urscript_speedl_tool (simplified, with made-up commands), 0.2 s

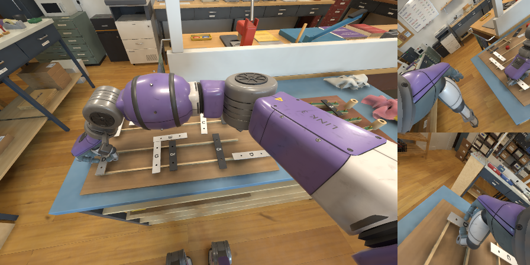R -294 382 186, 0 100 1, -99 0 -14, 10, tips 18 29 106, 18 64 108, 7 44 68, -10 41 60. L -475 149 116, 0 100 0, 14 0 -99, 96, tips 15 12 123, 21 -106 124, 4 -106 125, -13 -107 122. Base. Head -8 52. Camera 412, 0 79 62, 100 0 0

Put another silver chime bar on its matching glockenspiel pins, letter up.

right: speedl(in_tool([0.000, -0.001, -0.019, 0.00, 0.00, 0.00]), a=5)
right: rq_move(255)
right: set_thumb([0.000, 0.000, 0.000])
right: set_index([0.000, 0.000, 0.000])
right: set_middle([0.000, 0.000, -0.007])
right: set_ring([0.000, 0.003, -0.005])
left: speedl(in_tool([0.000, 0.000, 0.000, 0.00, 0.00, 0.00]), a=5)
left: rq_move(0)
left: set_thumb([0.000, 0.000, 0.000])
left: set_index([0.000, 0.000, 0.000])
left: set_middle([0.000, 0.000, 0.000])
left: set_ring([0.000, 0.000, 0.000])
set_base([0.000, 0.000, 0.00])
set_head([0.00, 0.00])
